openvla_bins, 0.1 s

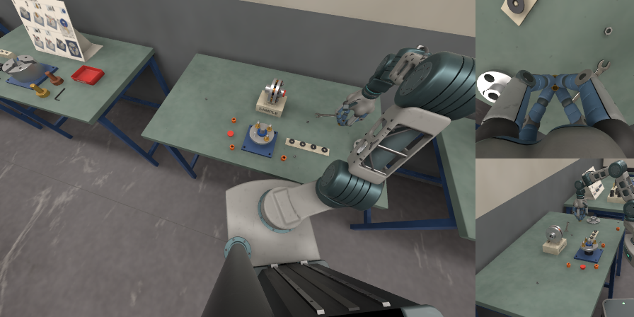R 492 -175 736, 1 42 91, 31 -87 39, 8, tips 0 -12 157, 14 0 157, 0 15 157, -14 0 157. Base. Camera 685, 0 -42 -91

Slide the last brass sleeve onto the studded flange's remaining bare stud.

110 130 123 128 128 128 0 128 128 128 128 128 128 128 128 128 128 128 128 128 128 128
